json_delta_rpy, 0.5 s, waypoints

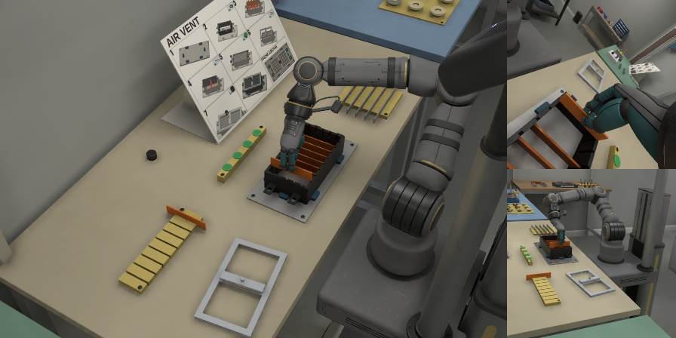R 350 -25 948, -1 4 -100, -6 100 4, 0, tips 12 32 104, 20 46 105, 5 45 105. Base. Camera -81 847 1922, 37 -60 -71, -86 -51 -2

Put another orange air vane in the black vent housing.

{"arm": {"position": {"x": -0.2, "y": 0.3, "z": -5.6}, "thumb": {"thumb_x": 0.3, "thumb_y": 3.6, "thumb_z": -1.2}, "index": {"index_x": 0.2, "index_y": -1.7, "index_z": 0.2}, "middle": {"middle_x": -0.1, "middle_y": -1.6, "middle_z": -0.8}}}
